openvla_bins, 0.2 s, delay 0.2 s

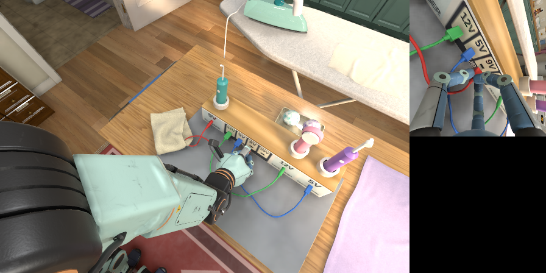R 128 54 636, 51 -34 79, 86 9 -51, 4, tips 0 -16 145, 0 0 138, -11 8 144. Base. Camera 661, -3 -45 -89

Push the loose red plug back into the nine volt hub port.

129 127 128 128 128 128 0 128 128 128 128 128 128 128 128 128 128 128 128
